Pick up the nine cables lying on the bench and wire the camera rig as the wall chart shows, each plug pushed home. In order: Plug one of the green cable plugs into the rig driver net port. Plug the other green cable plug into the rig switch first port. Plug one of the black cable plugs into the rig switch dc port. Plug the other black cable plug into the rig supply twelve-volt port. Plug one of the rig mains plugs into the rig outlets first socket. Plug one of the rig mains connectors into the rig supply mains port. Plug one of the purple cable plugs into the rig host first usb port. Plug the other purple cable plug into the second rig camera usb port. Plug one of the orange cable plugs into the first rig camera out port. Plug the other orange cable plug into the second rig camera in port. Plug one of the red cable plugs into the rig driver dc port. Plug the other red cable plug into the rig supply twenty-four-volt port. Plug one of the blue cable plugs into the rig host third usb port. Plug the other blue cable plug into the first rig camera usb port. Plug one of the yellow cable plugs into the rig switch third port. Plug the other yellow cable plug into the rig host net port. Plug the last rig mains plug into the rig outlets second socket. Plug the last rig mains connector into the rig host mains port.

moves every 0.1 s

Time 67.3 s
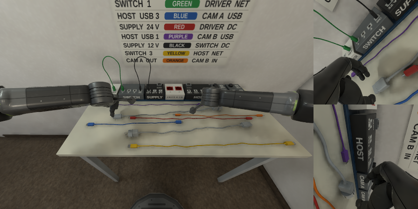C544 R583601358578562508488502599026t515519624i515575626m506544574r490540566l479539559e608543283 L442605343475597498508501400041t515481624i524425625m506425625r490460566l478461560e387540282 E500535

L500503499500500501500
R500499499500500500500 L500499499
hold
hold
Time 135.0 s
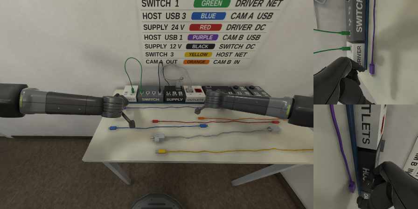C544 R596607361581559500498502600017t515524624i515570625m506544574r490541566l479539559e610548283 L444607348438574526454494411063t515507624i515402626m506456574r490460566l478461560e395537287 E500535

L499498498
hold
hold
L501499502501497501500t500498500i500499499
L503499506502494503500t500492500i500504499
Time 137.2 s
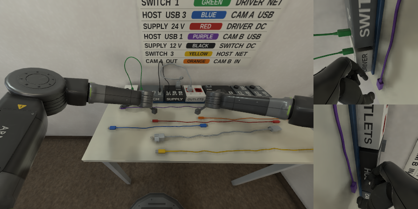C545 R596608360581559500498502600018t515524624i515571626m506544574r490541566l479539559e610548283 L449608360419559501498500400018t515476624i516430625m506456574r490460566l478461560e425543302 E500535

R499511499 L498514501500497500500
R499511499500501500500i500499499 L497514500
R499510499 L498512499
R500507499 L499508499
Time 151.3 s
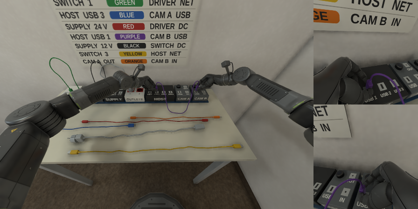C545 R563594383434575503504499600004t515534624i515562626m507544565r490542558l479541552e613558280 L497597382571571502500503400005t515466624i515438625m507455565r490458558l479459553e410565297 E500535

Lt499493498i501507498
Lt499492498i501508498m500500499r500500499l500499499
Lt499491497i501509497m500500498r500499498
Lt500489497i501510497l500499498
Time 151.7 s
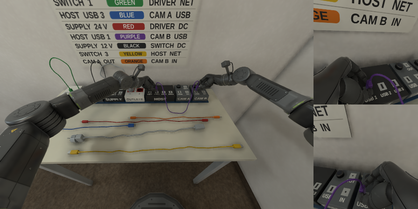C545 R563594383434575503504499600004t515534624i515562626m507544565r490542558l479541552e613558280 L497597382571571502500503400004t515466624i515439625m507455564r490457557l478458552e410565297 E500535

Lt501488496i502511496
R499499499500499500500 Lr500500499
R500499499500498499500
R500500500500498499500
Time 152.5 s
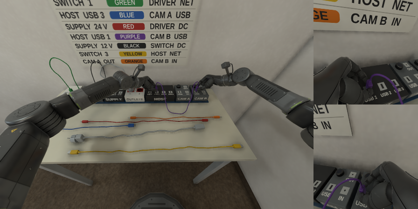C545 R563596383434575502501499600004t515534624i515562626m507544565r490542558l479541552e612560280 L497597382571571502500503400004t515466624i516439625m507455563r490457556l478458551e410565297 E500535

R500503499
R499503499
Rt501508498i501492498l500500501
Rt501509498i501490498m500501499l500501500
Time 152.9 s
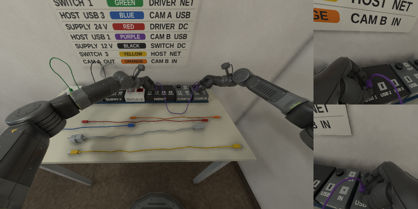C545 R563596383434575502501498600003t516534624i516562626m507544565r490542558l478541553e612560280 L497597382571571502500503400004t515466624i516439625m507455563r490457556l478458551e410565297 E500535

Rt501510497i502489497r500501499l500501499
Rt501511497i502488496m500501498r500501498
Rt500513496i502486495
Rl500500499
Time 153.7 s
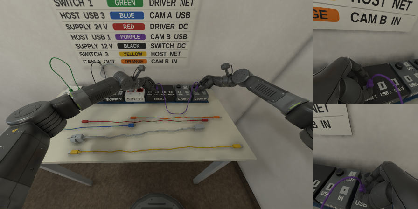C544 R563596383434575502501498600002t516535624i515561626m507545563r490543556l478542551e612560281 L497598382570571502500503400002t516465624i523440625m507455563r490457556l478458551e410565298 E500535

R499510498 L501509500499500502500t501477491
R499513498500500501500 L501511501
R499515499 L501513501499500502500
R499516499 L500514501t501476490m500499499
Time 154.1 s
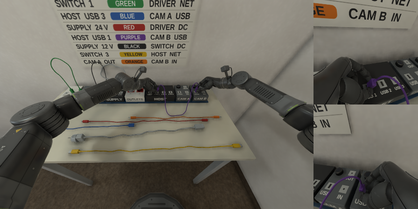C544 R564598384433574504502497600002t517535624i515561626m507545563r490543556l478542551e612562281 L498600383569572501500502400000t515463623i525443624m507455563r490457556l478458551e411566299 E500535

R499514499 L500512501500500502500
R499513498499499499500 Lt505478490i496518491
Rt500524490m500500499
hold
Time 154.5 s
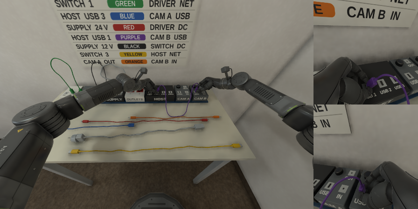C544 R564599384432574504501496600002t517535624i516560626m507545563r490543556l478542551e612563281 L498601383569572502500503400000t516463623i516441624m507455562r490457556l478458551e412567299 E500535

Lt506478491i503521492
hold
Lt502479491i504522491
R498512499 L499507500
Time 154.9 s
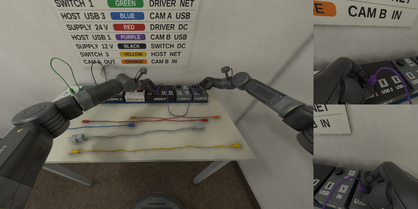C544 R564599384433574504501496600002t517535624i516560626m507545562r490543556l478542551e612563281 L498601383569573502500503400001t520463623i521439626m507455562r490457556l478458551e412567299 E500535

Lt500479491i502525489
hold
hold
hold
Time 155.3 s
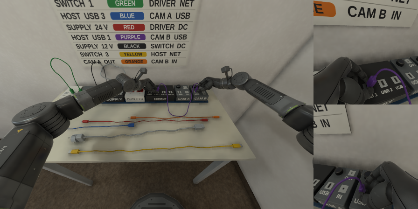C544 R564599384433574504501496600002t517535624i516560626m507545562r490543556l478542551e612563281 L498601383569572502500503400003t518465623i516439625m507455562r490457556l478458551e412567299 E500535

hold
hold
hold
hold
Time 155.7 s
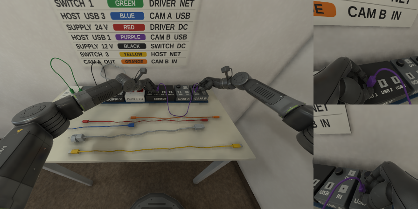C544 R564599384433574504501496600002t517535624i516560626m507545562r490543556l478542551e612563281 L498601383569572502500503400003t518465623i516439625m507455562r490457556l478458551e412567299 E500535

hold
hold
hold
R498509499 L499505499t500485495i502515495
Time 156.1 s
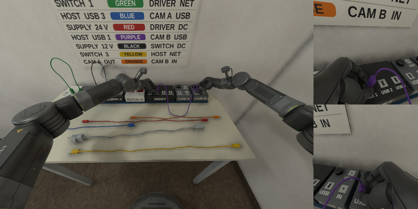C544 R564599384433574504501496600002t517535624i516560626m507545562r490543556l478542551e612563281 L498601383569572502500503400003t518465624i516439625m507455562r490457556l478458551e412567299 E500535

R498507499e500496501 L499503499t500497499i500503499
R498504499e500495500 L500500500498500502500t500501500i500499500
R498501498 L500497500499500504500t500501500i500499500
R499501498 L502493500499500507500t500502500i499498500
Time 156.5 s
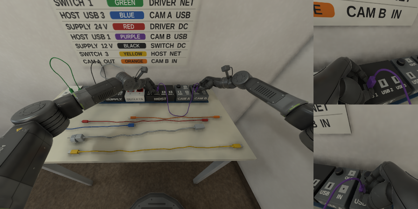C545 R564598383433574503501497600003t516535624i516560626m507545562r490543556l478542551e612561280 L498601383566575501500502400007t518467624i516438625m507455562r490457556l478458551e412566298 E500535

Rt502525490 L503489499500500511500t500502500i499497500
L504487499500500513500t499507500i499493500m500500502r500501502l500501502e513477507
L504488500500500514500i500495500m500502506r500503504l501503503
L503491500500500513500t499505500i500497500m500501506r500502506l501502505
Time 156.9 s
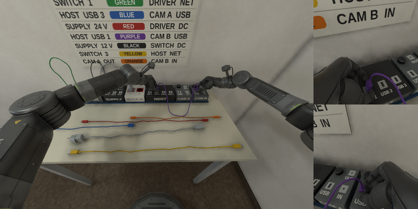C545 R564598383433574503501497600003t516535624i515560626m507545562r490543556l478542551e613561280 L499597383553585501499502400015t517474624i515431625m507456566r490459559l479460553e416558300 E500535

L503492500500500510500t499502500m499500506r500501504l500501503
L501496499500500506500t499501500m499500506l500500502
Lm500500502r500500502l500500502
Lm500500502r500501503
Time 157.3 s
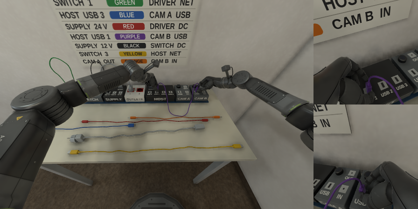C545 R564598383433574503501497600003t516535624i515560626m507545562r490543556l478542551e612561280 L499596383546589501499502400016t516475624i516431626m506456571r490460563l478461557e419554301 E500535

L499499499m500500502r500500502
Lm500500502r500500502l500500502
Lm500500502
Lr500500502
Lt499496500i499505500r500500501l501500501
L500500500
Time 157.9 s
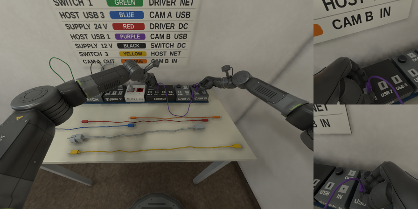C545 R564598383433574503501497600003t516535624i515560626m507545562r490543556l478542551e613561280 L499596383546589501499502400015t516474624i515432626m506456574r490460566l478461559e419554301 E500535

Li500506500
Lt500497501i501506500
Lt500497501i501506500
Lt500496500i501506500
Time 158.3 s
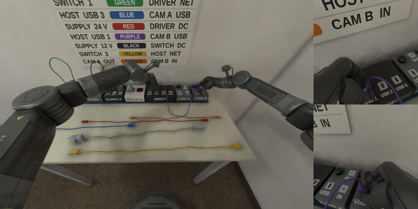C545 R564598383433574503501497600003t516535624i515560626m507545562r490543556l478542551e613561280 L500596383546589501499502400008t515470625i516439626m506456574r490460566l479461559e420555301 E500535

Lt500494500i500503500
Lt501491497i501508497m500500499r500500499l500500499
Lt502483494i503517493m500500497r500500497l500500497
Lt502477490i504524489
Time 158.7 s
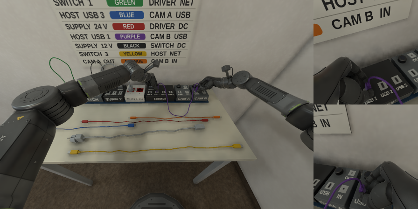C545 R564598383433574503501497600003t516535624i515560626m507545562r490543556l478542551e613561280 L500596383546589501499502400005t515468625i516441626m506456573r490460565l479461558e420555301 E500535

Lt502477491i504522490m500500497r500500497
Rt503525490 Lt502475491i503523490m500500497r500500497l501499498
L499499499500500497500t502475490i502524489m500500497l501499498
L498500498500500495500t503474490m500500497r500500497l501499498
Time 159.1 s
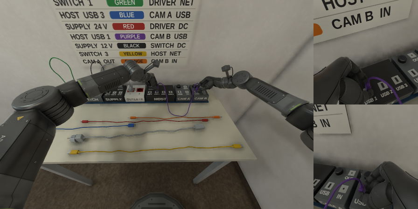C545 R564598383433574503501497600003t517535624i515560626m507545562r490543556l478542551e613561280 L500596383547588501499502400004t515468624i516442625m506456569r490460561l479460555e419555301 E500535

L496501498501500492500m500500497r500500497l500500498
L495501499501500490500m500500497l500500498
L495503499501500491500m500500497r500499497l500500498
L496504498500500493500
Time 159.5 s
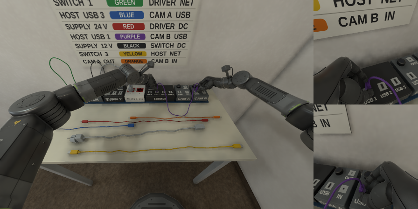C545 R564598383433574503501497600003t517535624i515560626m507545562r490543556l478542551e613561280 L499596383557582502499503400004t515468624i516442625m506456566r490460558l479460553e415559300 E500535

L497507498m500500497l500499498
L498510498
L498512499m500499498r499499499
L498514499
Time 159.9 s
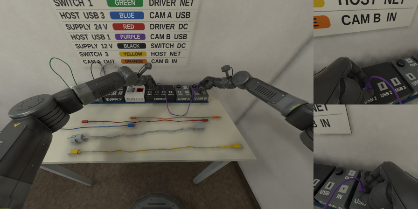C544 R564598383433574503501497600003t517535624i515561626m507545562r490543556l478542551e612561280 L498597383560580502500503400004t516468624i516442625m507455563r490459557l479459551e414561300 E500535

L498515499
L499513499t501475490r500498499
hold
hold
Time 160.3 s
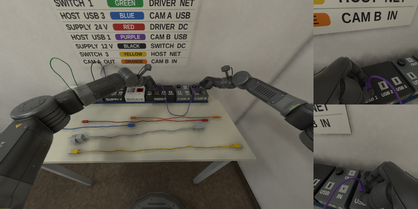C544 R564598384433574503501497600002t517535624i515561626m507545562r490543556l478542551e612561281 L498598384561579503499504400005t517468624i516442625m507455562r490457556l478459551e414562300 E500535

hold
R499501499t501513496i502487496 L499510498t500487496i502513496
Rt500501500i500500501 L499507498t500499500i500500501
R499500498t500499500i500501500 L499503497t500501500i500499500
Rt500499500i500501500 L499498498t499502500i500499499
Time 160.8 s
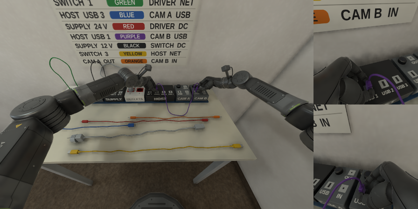C545 R564598383433574503501497600005t517533625i515563626m507545562r490543556l478542551e612561280 L498599383560580502500502400007t518469624i516440626m507455562r490457556l478459551e414562299 E500535

R499496498t500498500i500501499 L499492498t499502500i500499499
R501492498t500498499i500502499 L497490499t500503500i500498500
R505486497t499491500i500508499m500499504r500499502l501499503 L493485499t499508500i499490500m500501504r500502504l500500503e497491499
R508480497i500508499r500498506 L490480499t499506500m500500505l500501503e495488499
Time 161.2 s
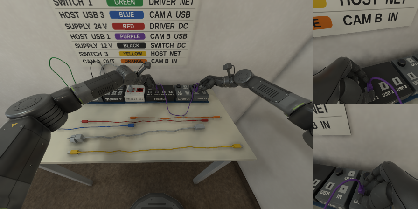C545 R565595382433575503501497600013t516528624i515568625m507544564r490542557l478541552e613560279 L497595382559580502500503400015t517475624i515434625m507455564r490458558l478459552e413560299 E500535

R510470496t499493500i500505500m500499508r500500505l501498506 L489469497i499493500m500501507r500502507l501502506
R508462494t499497500m500499507r500499503l500499504 L491463493t499501500i500498500m500500503r500500504l500501504
R507456488m499500506r500500502l500500503 L492457488t499500500m500500502r500500504l500500503
R506458480m499500504r500500502l500500502 L494460481m500500502r500500502l500500502
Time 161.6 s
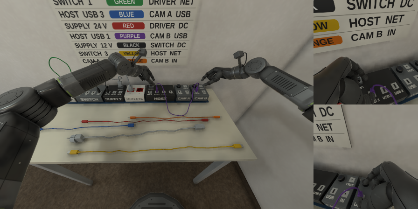C545 R568581379433574503501497600019t515523624i515571625m506543572r490541562l478540557e616555276 L493581379559580502500503400019t515477624i515430625m507456569r490459563l478460557e409553297 E500535

R505469466r500500502e520485474 L496470466r500500502e480484489
R501482454r500500502 L498482452m500500502r500500502e473487485
R500493445r500500502l501500501 L499492441m500500502l500500501e470492482
R500497443r500500502 L500495438m500500502r500501501e472496482
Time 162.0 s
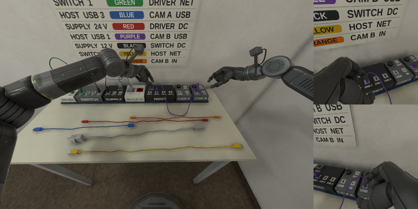C545 R570575362434575503501497600019t515523624i516571625m506543574r490541565l478539559e625551264 L493575362559580502500503400019t515477624i515430625m507456572r490459565l478461559e400548292 E500535

R501498442 L500495437e476496483
R501498443r500499501 L501497439m500500502l501500501e478496484
R501497452 L501498449
R501497464 L501498463
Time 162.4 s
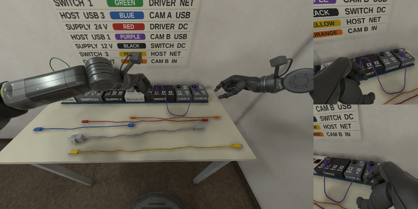C544 R570574343433575503501497600019t515523624i516571625m506543574r490540566l479540559e633552246 L493573341559580503500503400019t515477624i515430625m507456574r490460566l479461560e391547287 E500535

R500498480 L501499480
R499499492 L500499492
hold
hold
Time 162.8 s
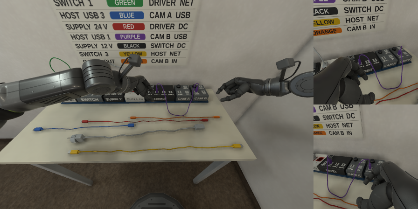C545 R570574339433574503501497600019t515523624i516571625m506543574r490540566l479540559e634552241 L494573337559580502500502400019t515477624i515430625m507456574r490460566l479461560e390546285 E500535

L499499499
B500497500
B500487501
B501473502
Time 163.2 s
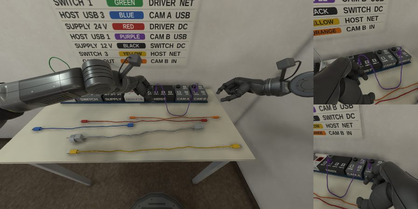C544 R571574339434575503501497600019t515523624i516571625m506543574r490540566l479540559e635552241 L494573337560580502500503400019t515477624i515430625m507456574r490460566l479461560e391546286 E500535

B501459503
B501449503
B501444503
B502443503
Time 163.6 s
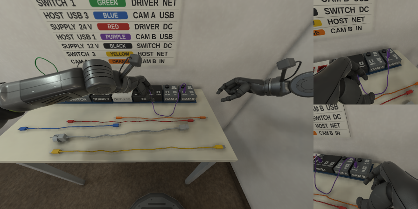C544 R571574339433574503501497600019t515523624i516571625m506543574r490540566l479540559e631552241 L494573337559581502499503400019t515477624i515430625m507456574r490460566l479461560e387546286 E500535

B502446503
B501454503
B501465502
B501479502
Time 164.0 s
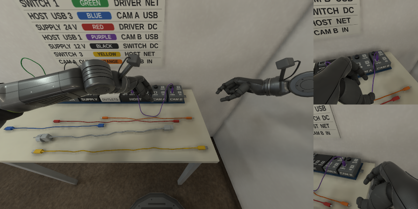C544 R570574339433574502501497600019t515523624i516571625m506543574r490540566l479540559e631552242 L493573337559581502500503400019t515477624i515430625m507456574r490460566l479461560e387546285 E500535

hold
hold
hold
hold
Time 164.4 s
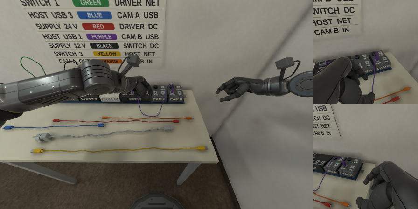C544 R570574339434575502501497600019t515523624i516571625m506543574r490540566l479540559e635552242 L493573337560580502500502400019t515477624i515430625m507456574r490460566l479461560e390547285 E500535

hold
hold
hold
hold
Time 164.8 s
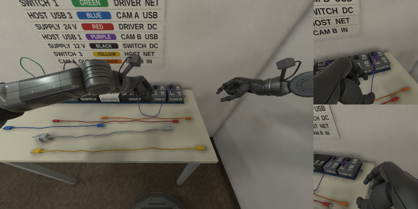C544 R570574339433574503501497600019t515523624i516571625m506543574r490540566l479540559e634552242 L494573337559580502500502400019t515477624i515430625m507456574r490460566l479461560e390546286 E500535

R495499499500500497500t500502500i500499500 L492501500500500503500t500498500i500502500
R491500499500500493500i500498500 L486503501500500506500t500497500i500503500
R485502499500500487500t501510498i501490498m500500499r500500498l500500499 L474504501500500511500t500489498i501510498m500500499r500500498l500500499
R480503499500499483500t499502500i499496500m500501501r500500501l500499501 L464506501500500515500t500499500i500502500m499500500r499500500l500501500
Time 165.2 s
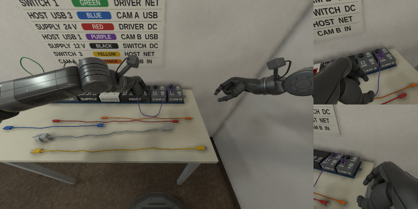C544 R567575339442581502500498600011t516528624i516566625m506543573r490540565l479540559e633551244 L487575338551586502499502400010t515471624i516436625m507456573r490460565l479461559e388545284 E500535

R476504499500499481500t500508498i500493498m500500499r500500499l500499500 L457505501500500519500t501492498i501509498m500500499r500500499l500500499
R475505499500500480500t499497501i499502501m500500501r500500501l500500501 L457505500500500520500t500503501i499497501m500500501r500500501l500500501
R476505499500500479500t500503499i500496499m501500500r500500499 L459505501500500519500e492490490
R477505499500500479500t500496501i500503501m500500501r500500501 L460506502500500519500e492490490
